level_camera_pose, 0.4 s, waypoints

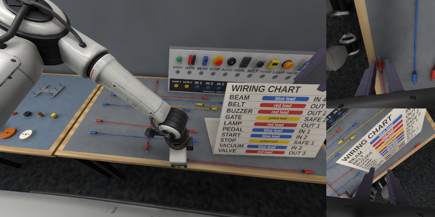R 322 148 208, 8 100 6, 62 0 -78, 30. L 78 493 152, 21 98 -2, 9 1 100, 22. Base. Head 6 50. Camera 508, 0 76 65, 100 0 0
R581537302508600506562500422030 L520623288521598498509501600022 B500500500 E500500

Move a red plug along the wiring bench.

R580537302 L520625288521598498509500600022
